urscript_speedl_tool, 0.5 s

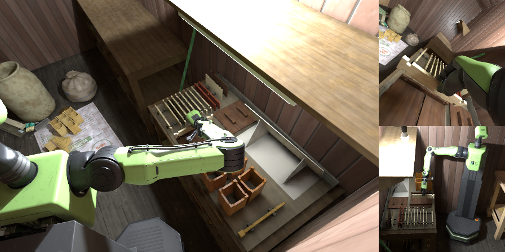R -45 903 691, 3 94 33, -46 -28 84, 5, tips 15 37 124, 23 57 126, 7 58 125, -10 38 59. Base. Camera 1054, -6 80 60, 100 8 0

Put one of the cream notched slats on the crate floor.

speedl(in_tool([-0.053, -0.019, 0.022, 0.06, -0.21, 0.67]), a=5)
rq_move(255)
set_thumb([0.000, 0.000, 0.000])
set_index([0.000, 0.000, 0.000])
set_middle([0.000, 0.000, 0.000])
set_ring([0.000, 0.000, 0.000])
set_base([0.000, 0.000, 0.000])
